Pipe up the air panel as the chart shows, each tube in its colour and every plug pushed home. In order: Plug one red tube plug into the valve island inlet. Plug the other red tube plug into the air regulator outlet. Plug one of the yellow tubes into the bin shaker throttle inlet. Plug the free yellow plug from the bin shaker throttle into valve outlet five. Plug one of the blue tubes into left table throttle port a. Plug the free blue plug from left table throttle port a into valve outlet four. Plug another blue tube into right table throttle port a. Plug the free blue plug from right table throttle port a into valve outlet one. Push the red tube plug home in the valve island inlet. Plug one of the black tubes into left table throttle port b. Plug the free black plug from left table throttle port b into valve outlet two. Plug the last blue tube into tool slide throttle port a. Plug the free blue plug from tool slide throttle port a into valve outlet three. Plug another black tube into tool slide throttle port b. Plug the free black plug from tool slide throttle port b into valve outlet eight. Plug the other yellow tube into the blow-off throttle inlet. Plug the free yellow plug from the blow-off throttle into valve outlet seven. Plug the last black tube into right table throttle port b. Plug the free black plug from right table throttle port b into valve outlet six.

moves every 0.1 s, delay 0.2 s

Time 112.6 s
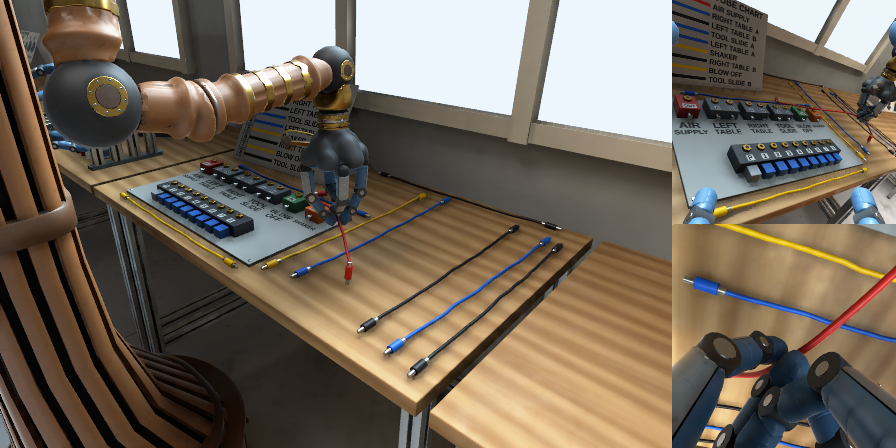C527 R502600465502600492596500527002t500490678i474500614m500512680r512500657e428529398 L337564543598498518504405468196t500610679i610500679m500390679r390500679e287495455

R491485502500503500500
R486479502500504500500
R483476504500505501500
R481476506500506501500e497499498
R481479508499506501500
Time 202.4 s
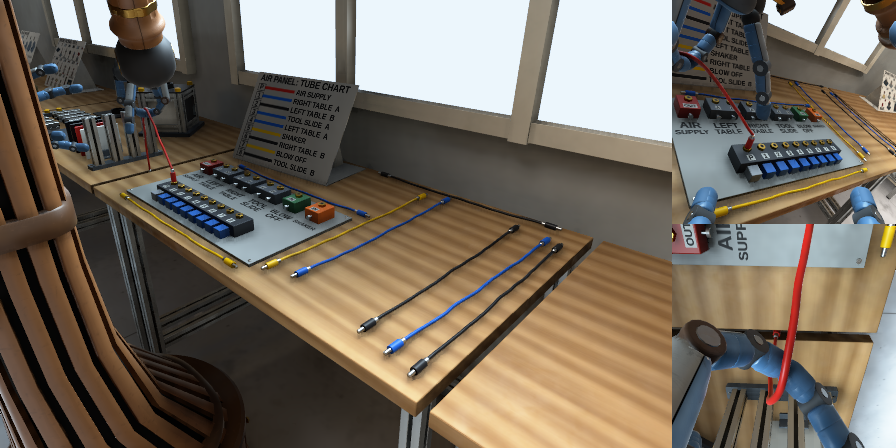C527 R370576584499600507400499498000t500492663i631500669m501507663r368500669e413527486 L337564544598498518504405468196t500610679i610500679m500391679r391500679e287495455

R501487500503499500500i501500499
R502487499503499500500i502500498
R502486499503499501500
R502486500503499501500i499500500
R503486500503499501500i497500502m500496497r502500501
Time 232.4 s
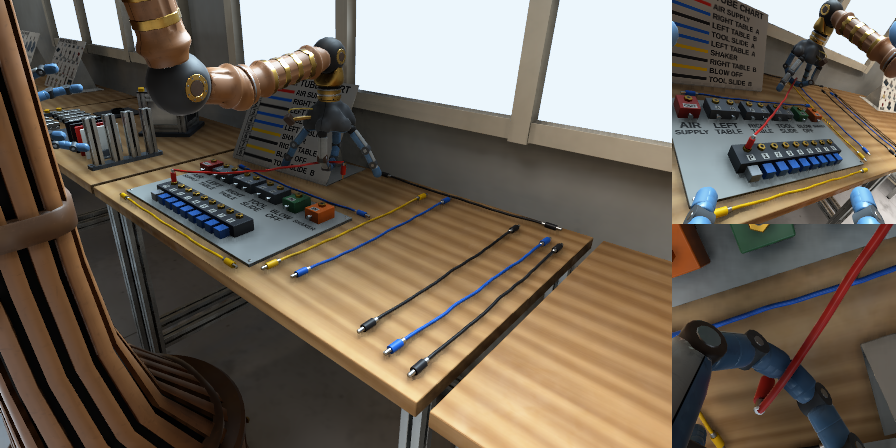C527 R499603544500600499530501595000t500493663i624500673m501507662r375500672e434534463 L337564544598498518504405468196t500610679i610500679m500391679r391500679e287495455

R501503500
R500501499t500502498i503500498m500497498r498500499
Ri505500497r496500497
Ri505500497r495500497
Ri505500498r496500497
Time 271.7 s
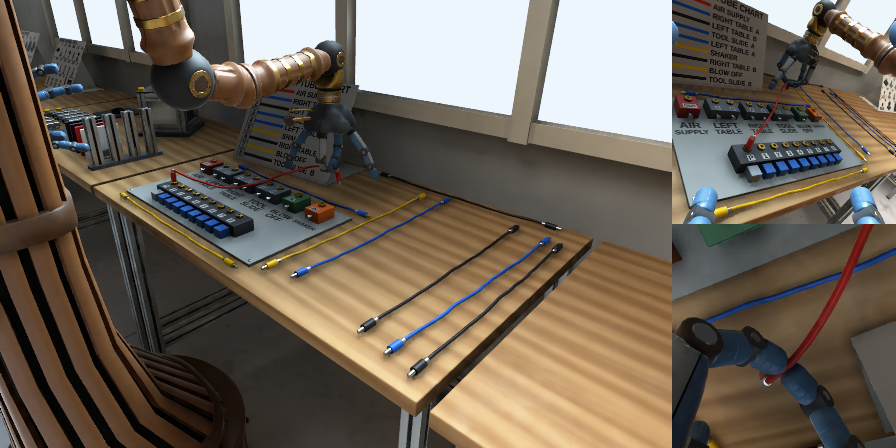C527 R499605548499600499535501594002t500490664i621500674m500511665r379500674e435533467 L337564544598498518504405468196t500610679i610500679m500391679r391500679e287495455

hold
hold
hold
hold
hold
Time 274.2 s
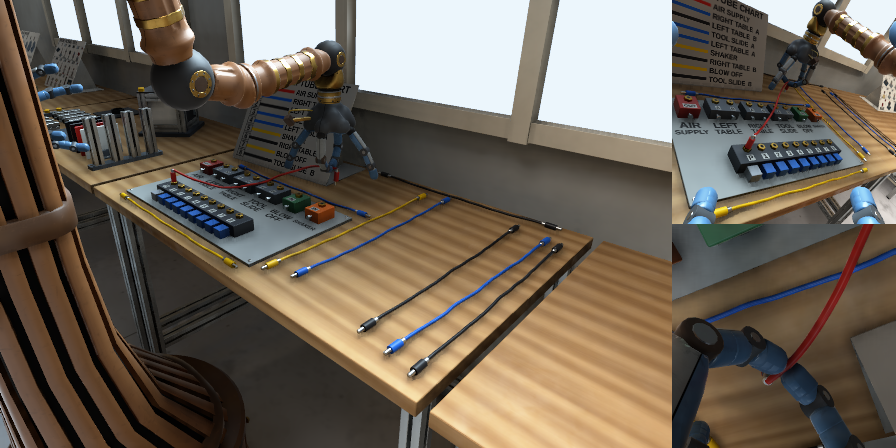C527 R499605548499600499535501594002t500490664i621500674m500511665r379500674e435533467 L337564544598498518504405468196t500610679i610500679m500391679r391500679e287495455

hold
hold
hold
hold
hold
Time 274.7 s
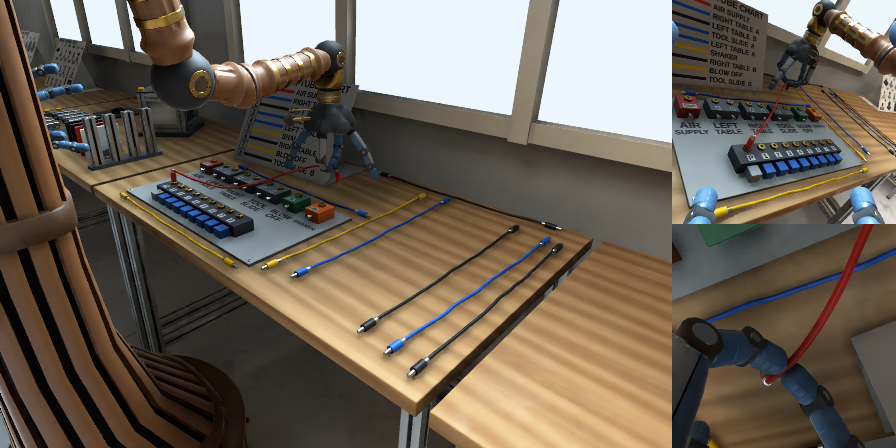C527 R499605548499600499535501594002t500490664i621500674m500511665r379500674e435533467 L337564544598498518504405468196t500610679i610500679m500391679r391500679e287495455

hold
hold
hold
hold
hold
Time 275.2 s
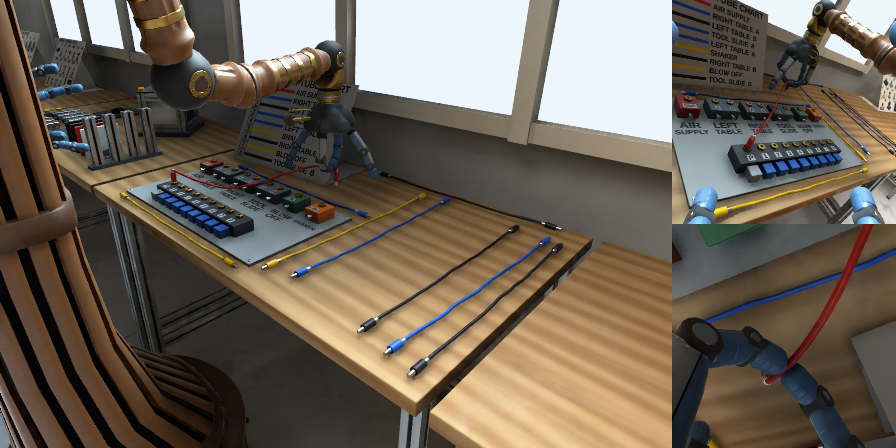C527 R499605548499600499535501594002t500490664i621500674m500511665r379500674e435533467 L337564544598498518504405468196t500610679i610500679m500391679r391500679e287495455

hold
hold
hold
hold
hold
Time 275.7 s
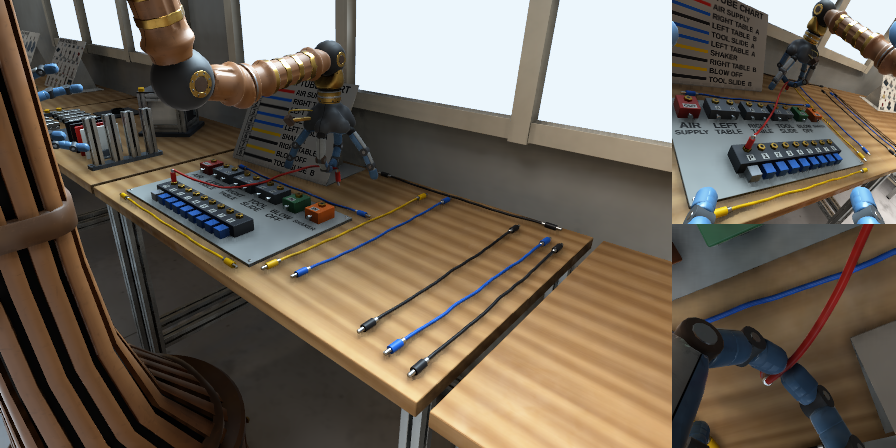C527 R499605548499600499535501594002t500490664i621500674m500511665r379500674e435533467 L337564544598498518504405468196t500610679i610500679m500391679r391500679e287495455

hold
hold
hold
hold
hold
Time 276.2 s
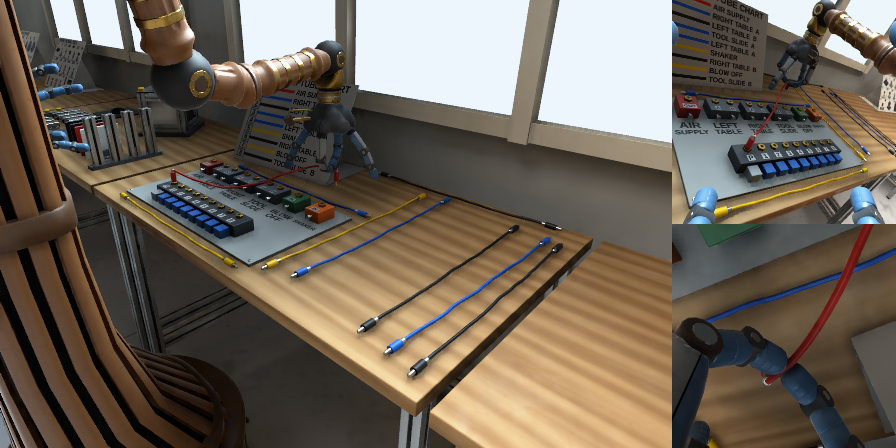C527 R499605548499600499535501594002t500490664i621500674m500511665r379500674e435533467 L337564544598498518504405468196t500610679i610500679m500391679r391500679e287495455

hold
hold
hold
hold
hold
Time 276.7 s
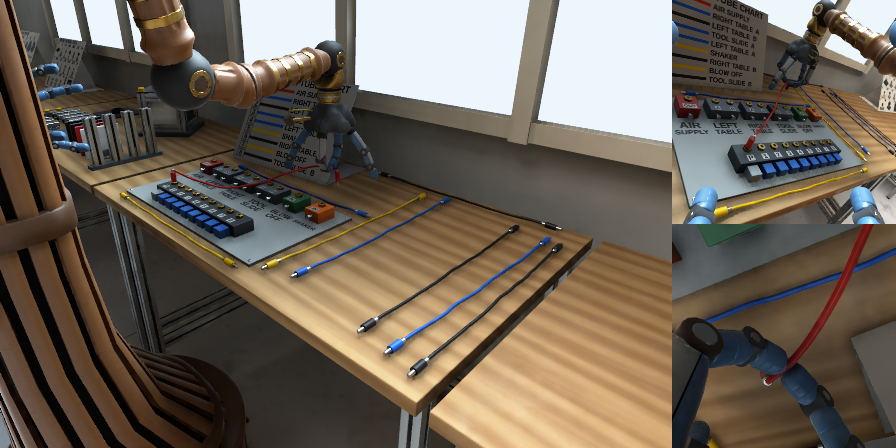C527 R499605548499600499535501594002t500490664i621500674m500511665r379500674e435533467 L337564544598498518504405468196t500610679i610500679m500391679r391500679e287495455

hold
hold
hold
hold
hold
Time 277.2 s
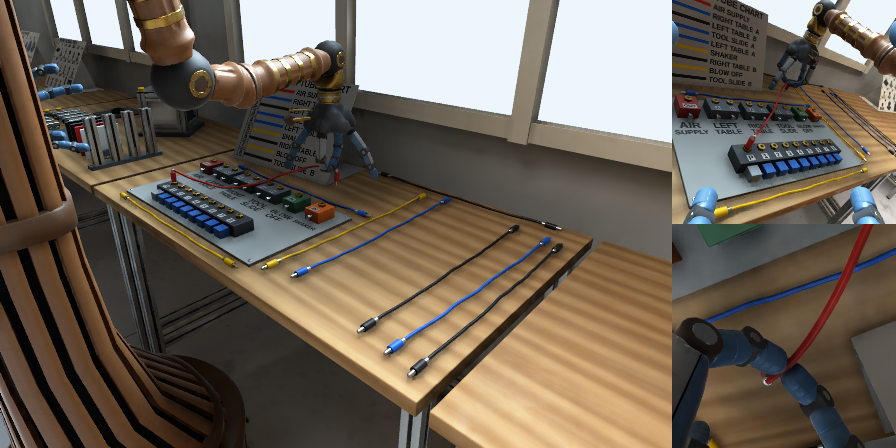C527 R499605548499600499535501594002t500490664i621500674m500511665r379500674e435533467 L337564544598498518504405468196t500610679i610500679m500391679r391500679e287495455

hold
hold
hold
hold
hold
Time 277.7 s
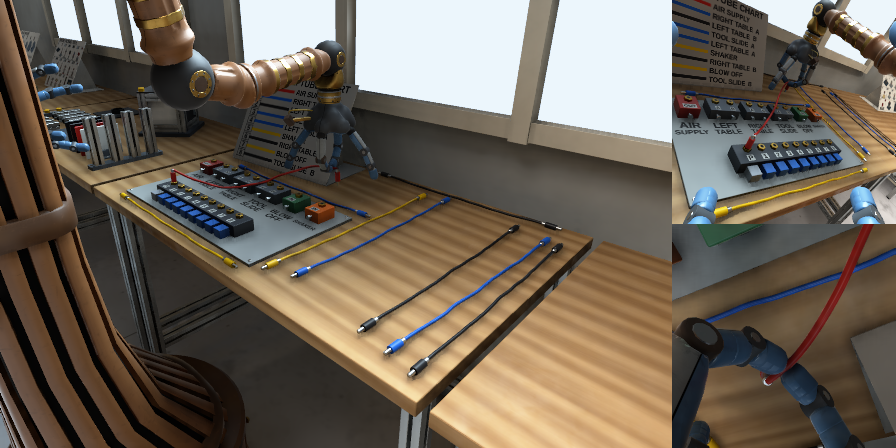C527 R499605548499600499535501594002t500490664i621500674m500511665r379500674e435533467 L337564544598498518504405468196t500610679i610500679m500391679r391500679e287495455

hold
hold
hold
hold
hold
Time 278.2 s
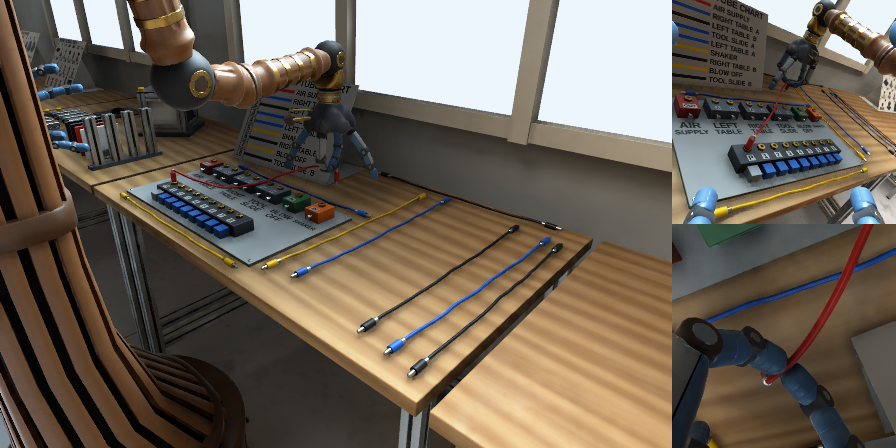C527 R499605548499600499535501594002t500490664i621500674m500511665r379500674e435533467 L337564544598498518504405468196t500610679i610500679m500391679r391500679e287495455

hold
hold
hold
hold
R499492498501502500500
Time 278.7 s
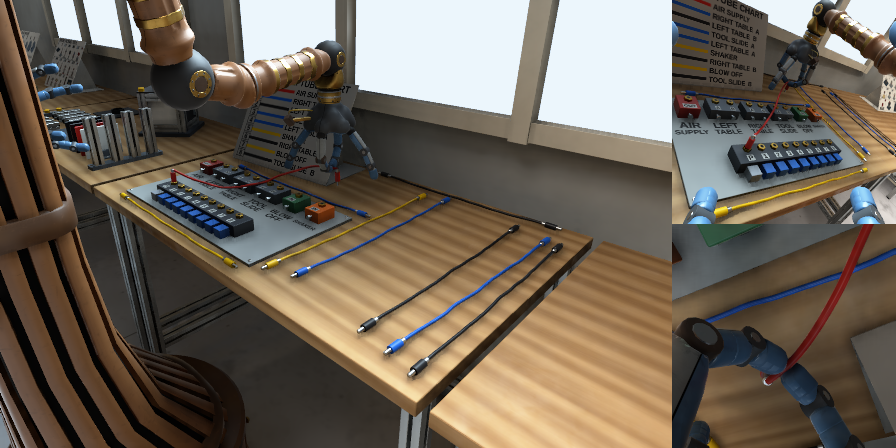C527 R499605548499600499535501594002t500490664i621500674m500511665r379500674e435533467 L337564544598498518504405468196t500610679i610500679m500391679r391500679e287495455

R498483498501505500500
R496476497502506500500
R494471498502507500500
R492470498502508500500
R490471499502509500500
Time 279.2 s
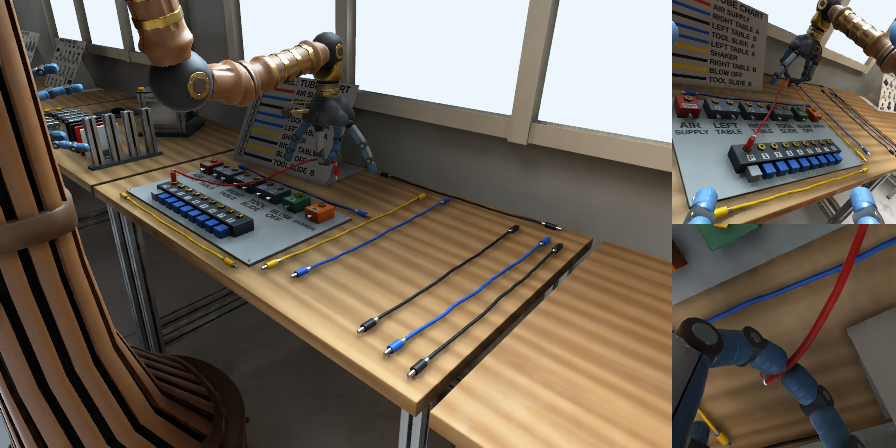C527 R498598548500600501540499592002t500490664i621500674m500511665r379500674e434534466 L337564544598498518504405468196t500610679i610500679m500391679r391500679e287495455

R488473499502508500500
R486475499502508500500
R486478499501508501500
R486479500501508501500
R483480505502508501500
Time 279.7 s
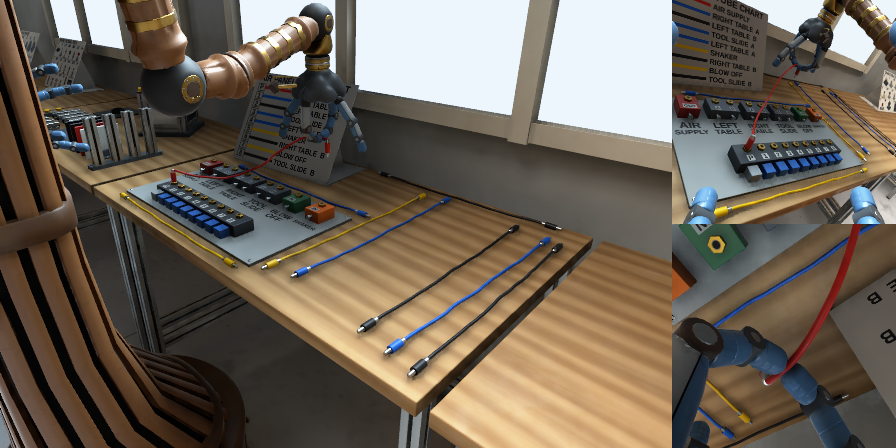C527 R492583548501600505554495584002t500490664i621500674m500511665r379500674e432535462 L337564544598498518504405468196t500610679i610500679m500391679r391500679e287495455

R480481509503508500500
R476481513503507500500
R472482517503507501500
R469484519503507501500
R468487520503507501500
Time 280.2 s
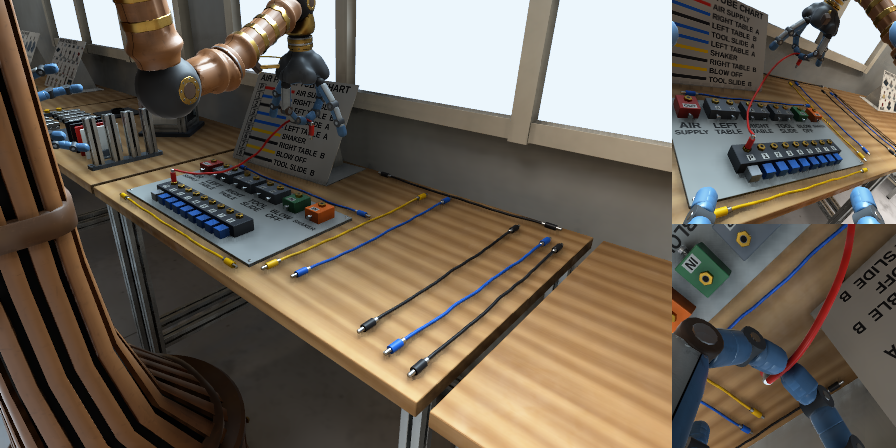C527 R482572552502600510566491575002t500490664i621500674m500511665r379500674e430535460 L337564543598498518504405468196t500610679i610500679m500391679r391500679e287495455

R468491520503507501500
R468495520502506501500
R469499519
R469500519500501501500
R468500519
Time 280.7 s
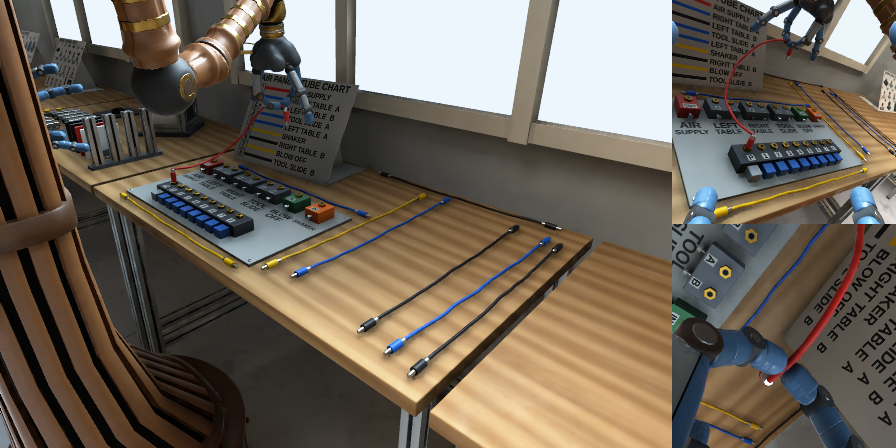C527 R464566563503599514575489565002t500490664i621500674m500511665r379500674e427535464 L337564544598498518504405468196t500610679i610500679m500391679r391500679e287495455

R468500519499500501500e491495515
R468501520
R468501521499499501500
R470501519
R474499517499500502500
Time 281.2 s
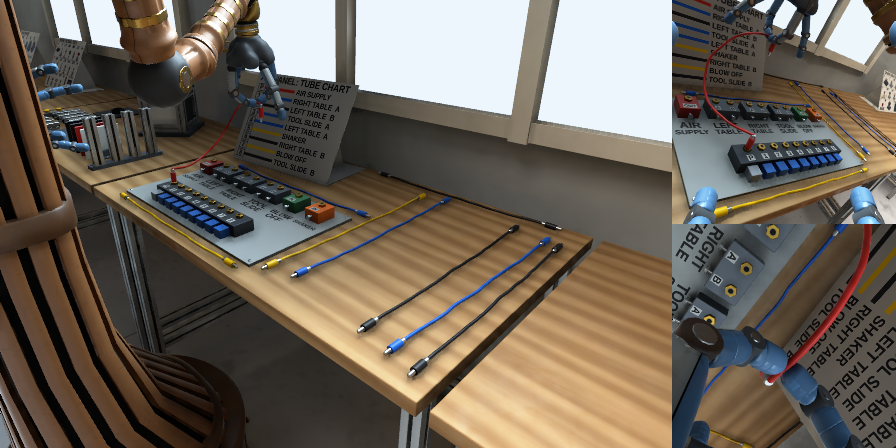C527 R447567575502599512576490564002t500490664i621500674m500511665r379500674e424533471 L337564544598498519504405468196t500610679i610500679m500391679r391500679e287495455

R484499509
hold
R501500498501500500500
hold
hold
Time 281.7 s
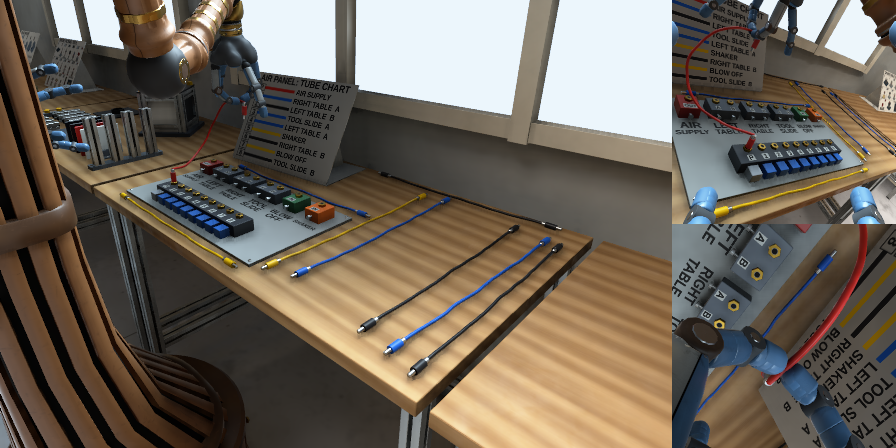C527 R436567582501599510576493564002t500490664i621500674m500511665r379500674e421531478 L337564544598498518504405468196t500610679i610500679m500391679r391500679e287495455

hold
hold
R489501506500499500500
R478503513499498501500
R473505516498498500500
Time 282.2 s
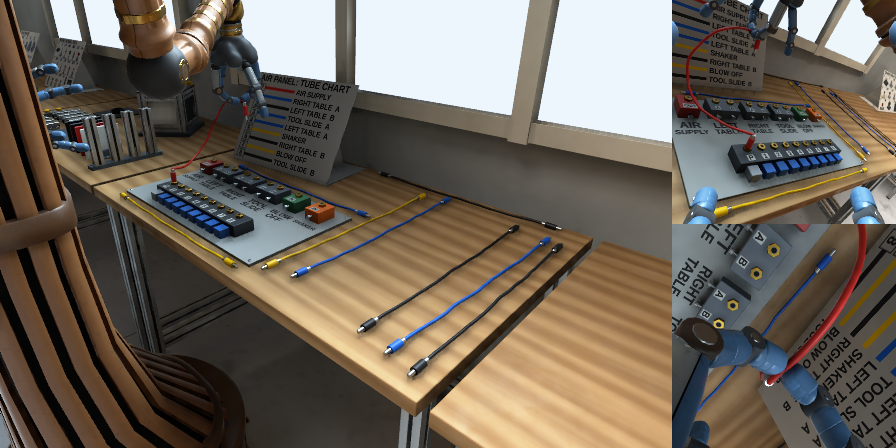C527 R436567582501599511576492564002t500490664i621500674m500511665r379500674e421531477 L337564544598498518504405468196t500610679i610500679m500391679r391500679e287495455

R472507515498497500500
R474510514499496500500
R475513513499496500500
R476515512499496500500
R478517511499496500500
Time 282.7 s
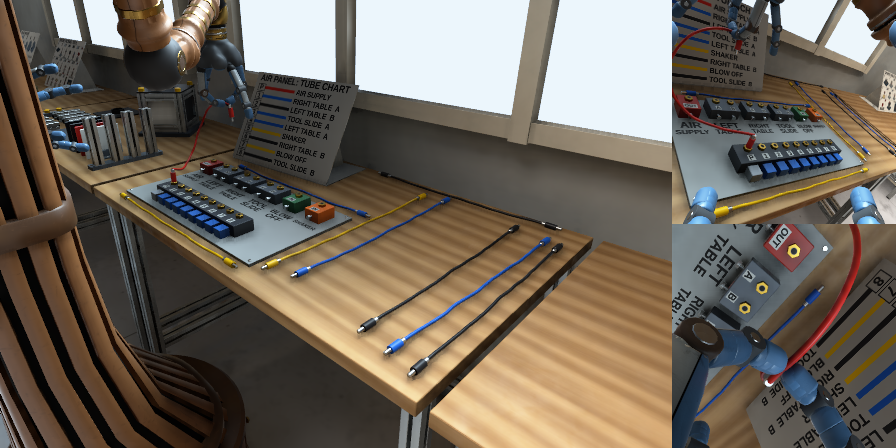C527 R423571590500600507573495568002t500490664i621500674m500511665r379500674e418528485 L337564544598498518504405468196t500610679i610500679m500391679r391500679e287495455

R481517509499496501500
R483517508499496501500
R487517506499496500500
R490515505499497500500
R492514503499497501500
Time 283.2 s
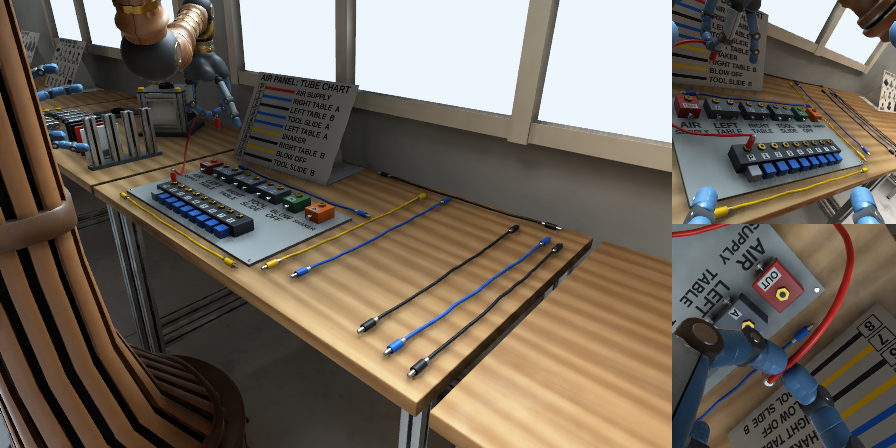C527 R411581596500600504568497574002t500490664i621500674m500511665r379500674e415524491 L337564544598498518504405468196t500610679i610500679m500391679r391500679e287495455

R492514503500497501500
R492514502500497500500
R492514502500498500500
R494514501499498500500e494497505
R496513501499497500500
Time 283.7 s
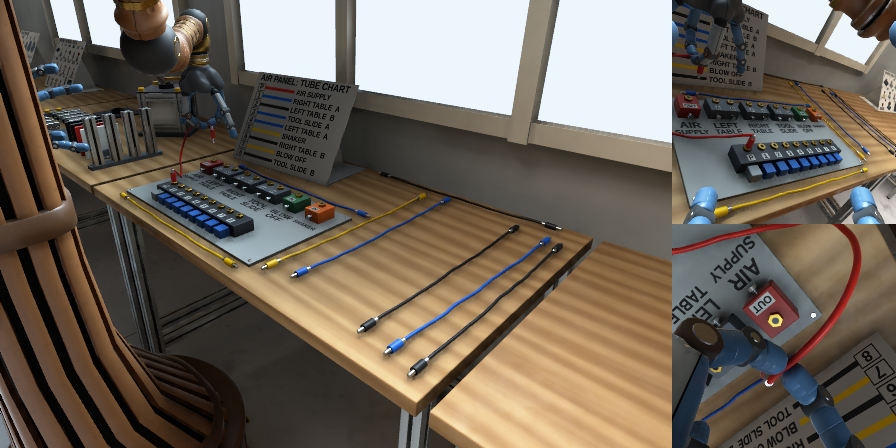C527 R406589599500600501563499578002t500490664i621500674m500511665r379500674e413522495 L337564544598498518504405468196t500610679i610500679m500391679r391500679e287495455

R498512501
R499510500500498500500
R500509499
R500508499
R500506498
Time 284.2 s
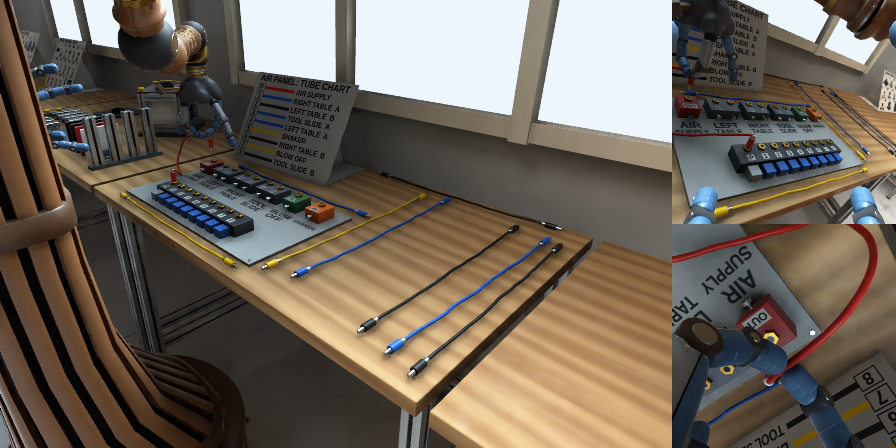C527 R404597600500600499560501580002t500490664i621500674m500511665r379500674e412521497 L337564544598498518504405468196t500610679i610500679m500391679r391500679e287495455

R500503498
R501501499
R501500499
hold
hold
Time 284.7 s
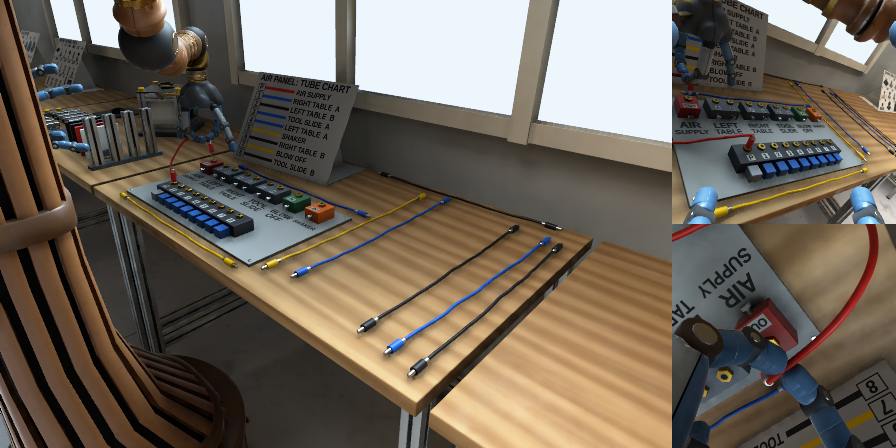C527 R404600600500600499560501580002t500490664i621500674m500511665r379500674e412521497 L337564544598498518504405468196t500610679i610500679m500391679r391500679e287495455

hold
hold
hold
hold
hold
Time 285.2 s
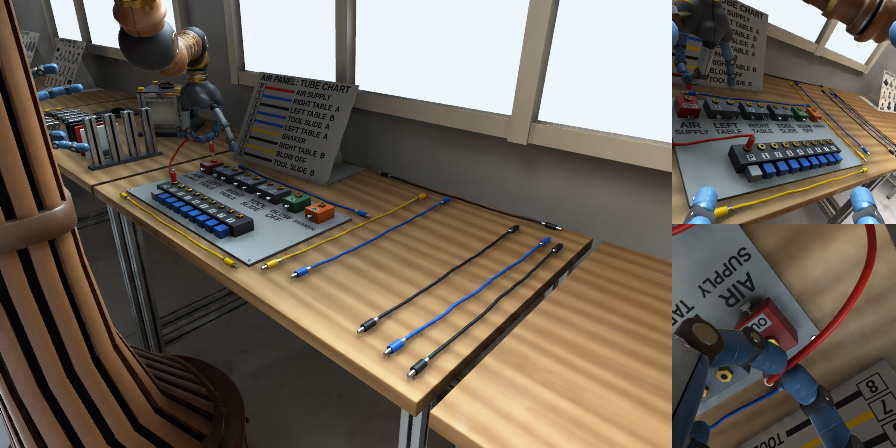C527 R404600600500600500560501580002t500490664i621500674m500511665r379500674e412521497 L337564544598498518504405468196t500610679i610500679m500391679r391500679e287495455

hold
hold
hold
hold
hold
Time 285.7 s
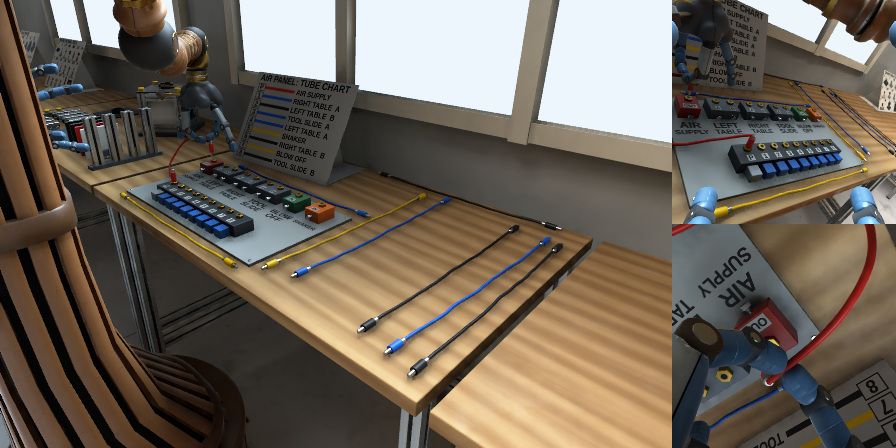C527 R404600600500600500560501580002t500490664i621500674m500511665r379500674e412521497 L337564544598498518504405468196t500610679i610500679m500391679r391500679e287495455

hold
hold
hold
hold
hold
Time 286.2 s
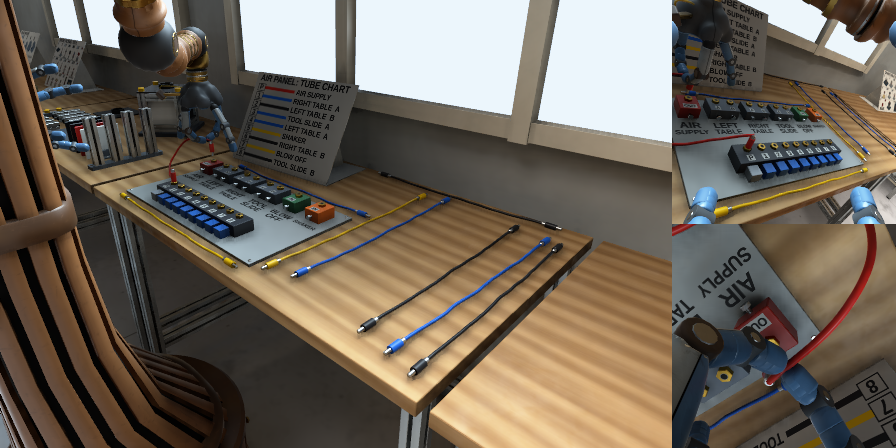C527 R404600600500600500560501580002t500490664i621500674m500511665r379500674e412521497 L337564544598498518504405468196t500610679i610500679m500391679r391500679e287495455

hold
hold
hold
hold
hold
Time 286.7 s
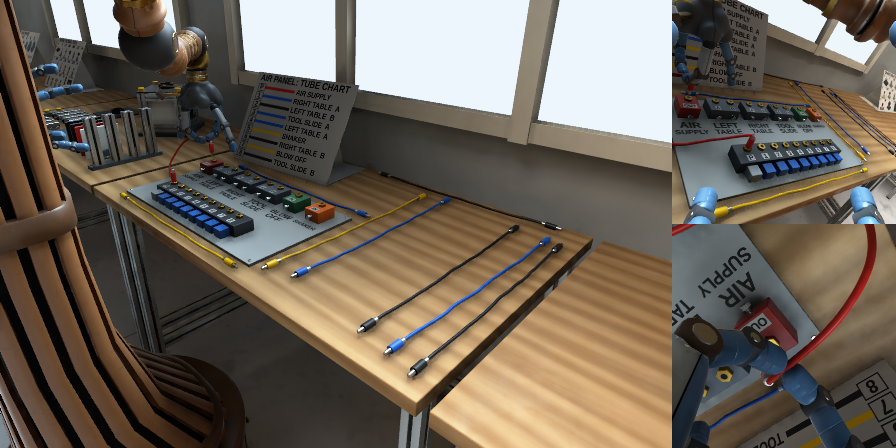C527 R404600600500600500560501580002t500490664i621500674m500511665r379500674e412521497 L337564544598498518504405468196t500610679i610500679m500391679r391500679e287495455

hold
hold
hold
hold
hold
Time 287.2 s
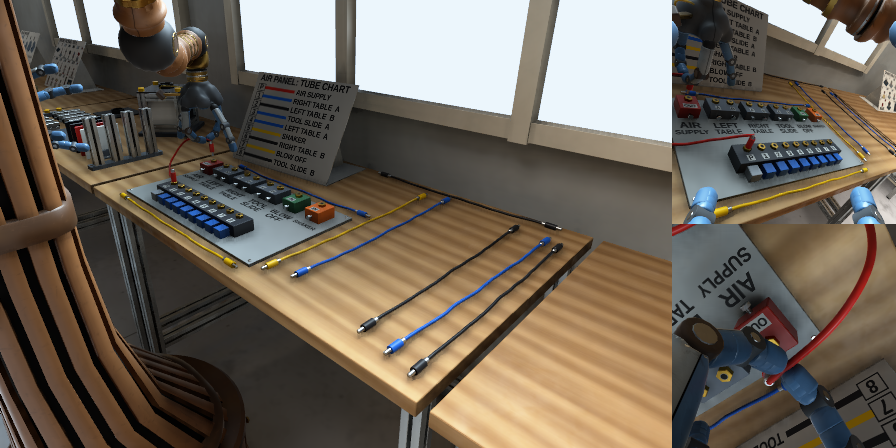C527 R404600600500600500560501580002t500490664i621500674m500511665r379500674e412521497 L337564544598498518504405468196t500610679i610500679m500391679r391500679e287495455

hold
hold
hold
hold
hold
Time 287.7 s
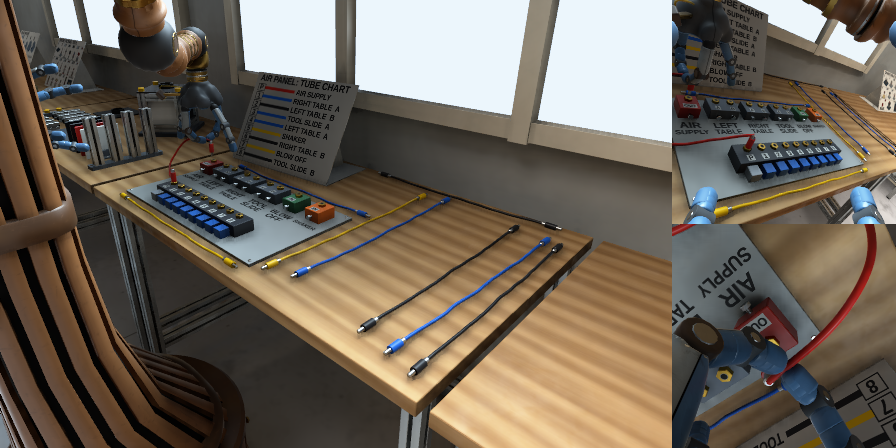C527 R404600600500600500560501580002t500490664i621500674m500511665r379500674e412521497 L337564544598498518504405468196t500610679i610500679m500391679r391500679e287495455

Rt500509494i502500499m500487491r498500499
R500500499t500513490i501500499m500482485
R500501498t500514489i498500501m500479483r501500501
Ri496500502r504500502
R501501498i495500503r505500503
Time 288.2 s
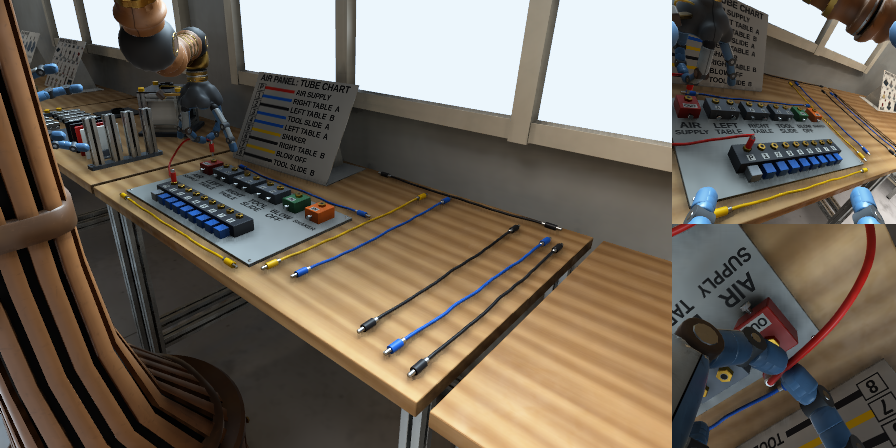C527 R404600600500600500560501580001t500490664i622500674m500511665r378500674e412521497 L337564544598498518504405468196t500610679i610500679m500391679r391500679e287495455

R502501499r504500502
R502502498i497500501r503500501
R502501498
hold
R501500498
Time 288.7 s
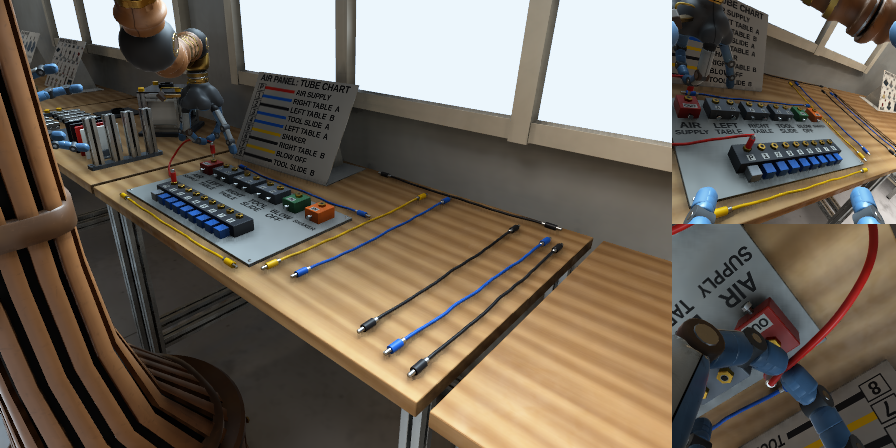C527 R404601599500600500560501580000t500491664i617500677m500511664r383500677e412521497 L337564544598498518504405468196t500610679i610500679m500391679r391500679e287495455

hold
hold
hold
hold
hold
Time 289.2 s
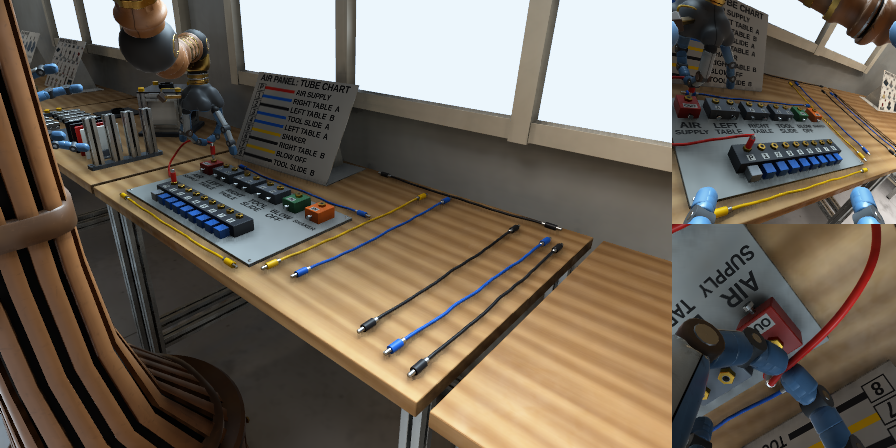C527 R405602599500600500560501580000t500491664i616500677m500511664r384500677e412521496 L337564544598498518504405468196t500610679i610500679m500391679r391500679e287495455

hold
Rr501500501
hold
hold
hold
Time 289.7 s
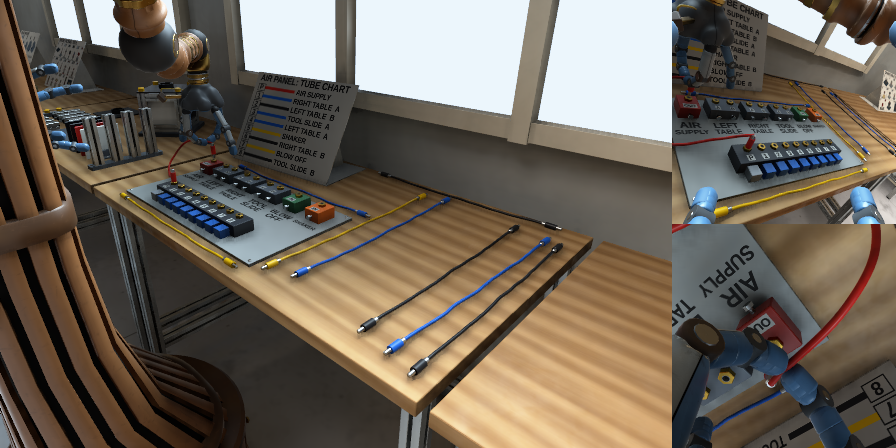C527 R405601599500600500560501580000t500491664i616500677m500511664r384500677e412521496 L337564544598498518504405468196t500610679i610500679m500391679r391500679e287495455

hold
hold
hold
R500499499
hold
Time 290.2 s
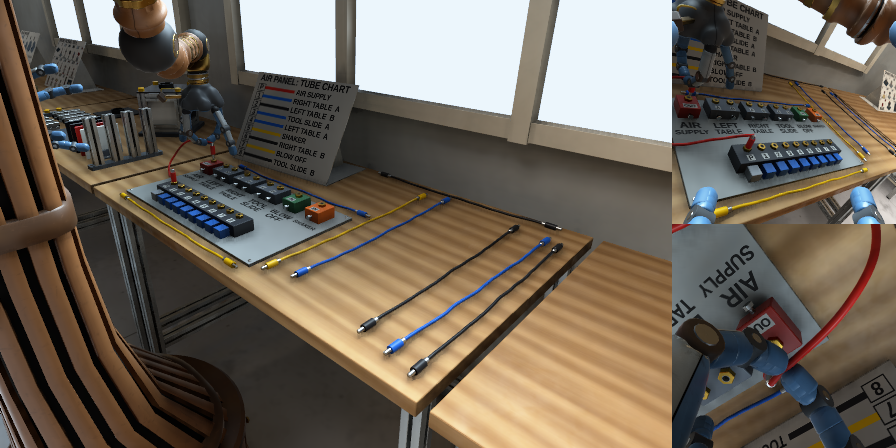C527 R405601599500600500560501580000t500491664i616500677m500511664r385500677e412521496 L337564544598498518504405468196t500610679i610500679m500391679r391500679e287495455

hold
R499500500
hold
R500501499
hold
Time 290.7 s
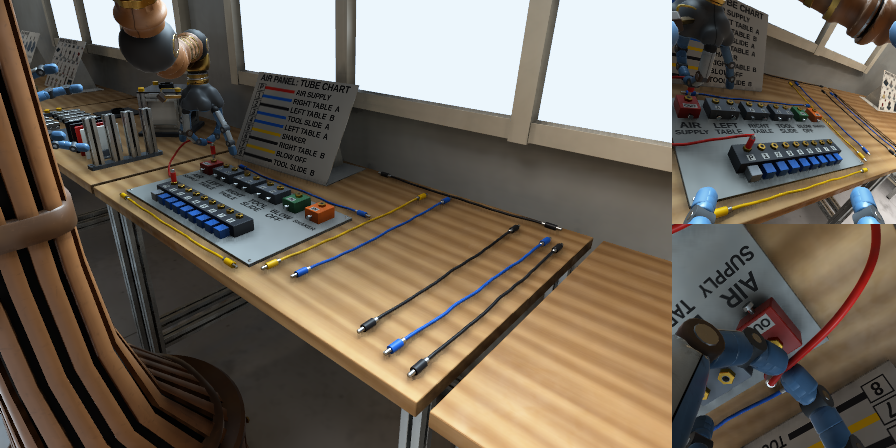C527 R404602599500600500560501580000t500491664i616500677m500511664r385500677e412521496 L337564544598498518504405468196t500610679i610500679m500391679r391500679e287495455

hold
R500500499
R500501499
R500501499
R501501499
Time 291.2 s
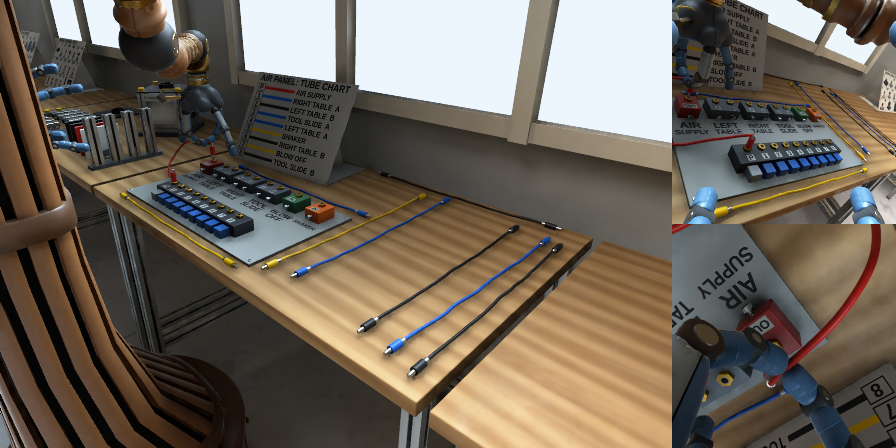C527 R404602599500600500560501580000t500491664i616500677m500511664r385500677e412521497 L337564544598498518504405468196t500610679i610500679m500391679r391500679e287495455

R501501499
R500501499
hold
R500500499
hold
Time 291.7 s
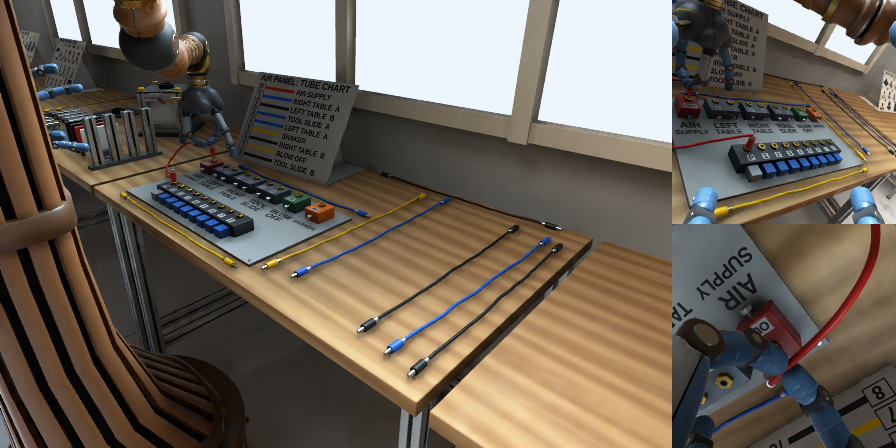C527 R404603599500600499560501580000t500491664i616500677m500511664r385500677e412521497 L337564544598498518504405468196t500610679i610500679m500391679r391500679e287495455

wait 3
R500500499
R500501499
R500502499
hold
R501502499
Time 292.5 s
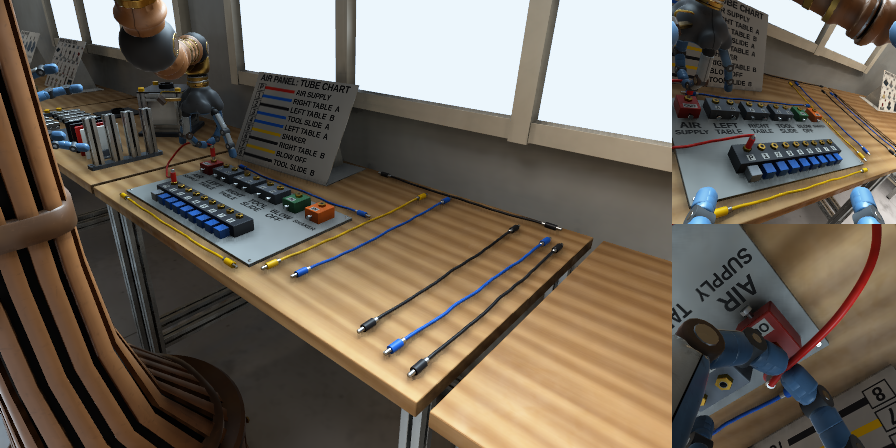C527 R404604599500600500560501580000t500491664i616500677m500511664r385500677e412521497 L337564544598498518504405468196t500610679i610500679m500391679r391500679e287495455

R501502498
R501502498
hold
R500501499
R500501499
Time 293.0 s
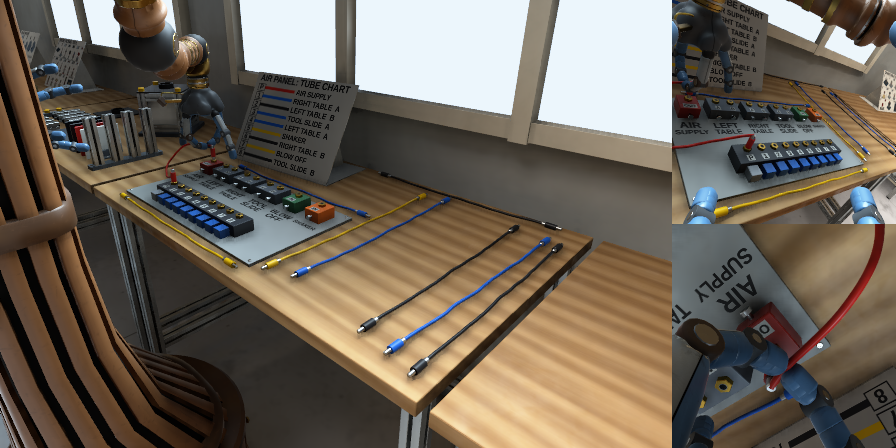C527 R404605599500600500560500580000t500491664i616500677m500511664r385500677e412521497 L337564544598498518504405468196t500610679i610500679m500391679r391500679e287495455

hold
hold
R500501498
R500502498500500500500
R501503499499500499500t500513489
R501503499498500498500
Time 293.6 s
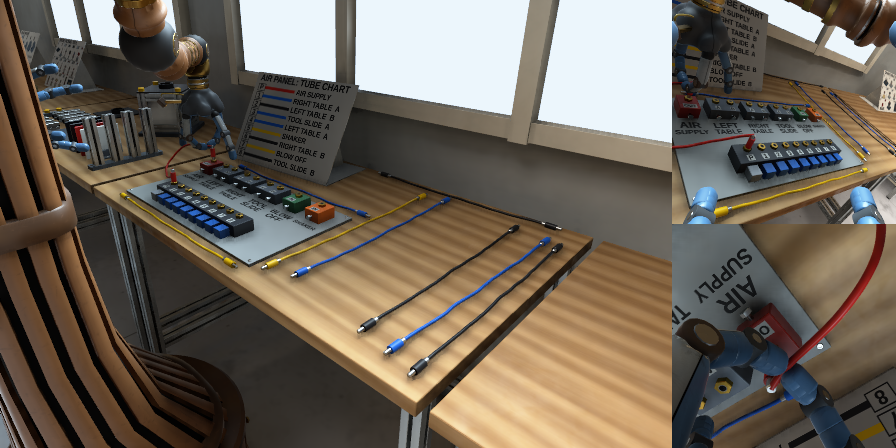C527 R404605599500600500560500580000t500491664i616500677m500510664r385500677e412521497 L337564544598498518504405468196t500610679i610500679m500391679r391500679e287495455

R501503498498500498500
R501504497499500498500
R501503498499500498500
R501503498499500498500
R501503498498500498500
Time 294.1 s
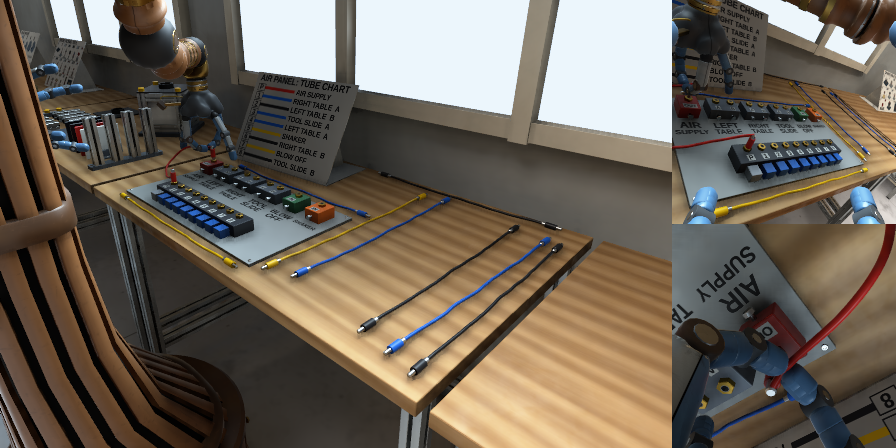C527 R405606598503600497560501580000t500491664i616500676m500510664r385500677e412520499 L337564544598498518504405468196t500610679i610500679m500391679r391500679e287495455

R501503498498500498500
R501502499499500498500
R501503498
hold
hold
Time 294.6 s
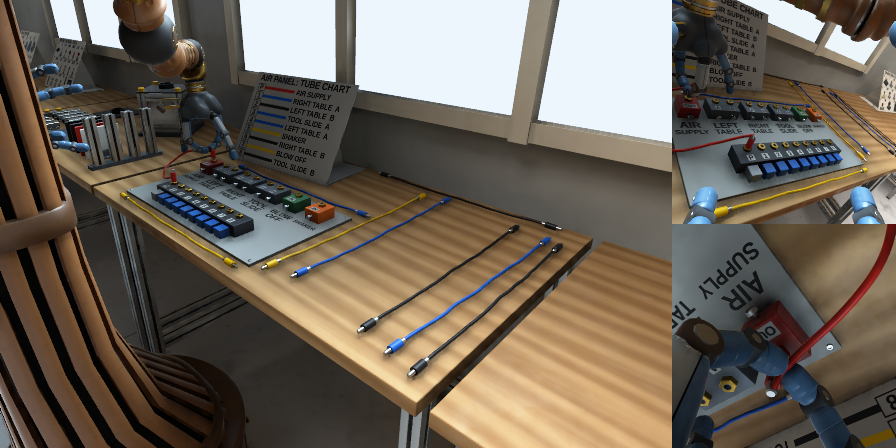C527 R405608598507600494560501580000t500491664i616500676m500510664r385500677e411518501 L337564544598498518504405468196t500610679i610500679m500391679r391500679e287495455

hold
hold
Rt500511491i503500499m500482486r497500498
R501500499t500504495i513500494m500491492r485500492
Rt500497498i522500487m500501497r478500487
Rt500494499i521500486m500505499r478500486
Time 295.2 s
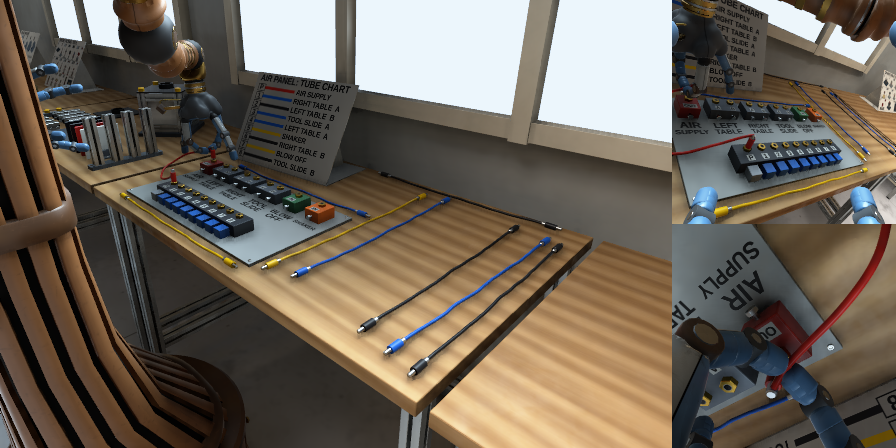C527 R405608598508599494560500580000t500490664i617500676m500511664r384500677e411518501 L337564544598498518504405468196t500610679i610500679m500391679r391500679e287495455

Rt500494500i516500489m500506500r484500489
R500499498500500500500t500495501i511500492m500505500r489500491
R500499499t500499500i507500495m500504500r493500494
hold
Rt500501500m500499500
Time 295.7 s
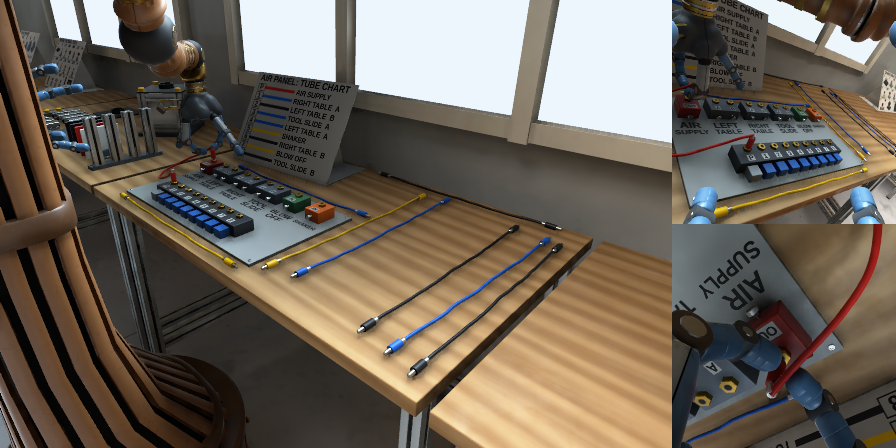C527 R405608598508599493560501580014t500483663i644500659m500517663r357500660e411518501 L337564544598498518504405468196t500610679i610500679m500391679r391500679e287495455

R501498499
Ri502500498
hold
R500498499
hold
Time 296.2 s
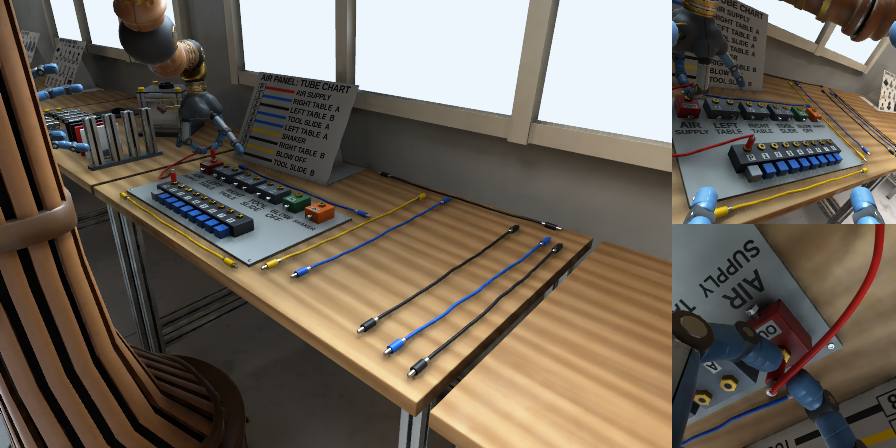C527 R406608598508599494560501580013t500484663i644500659m500516663r354500658e411518501 L337564544598498518504405468196t500610679i610500679m500391679r391500679e287495455

R500498499
hold
R500499499
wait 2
R500497499
R500496499
R500494498
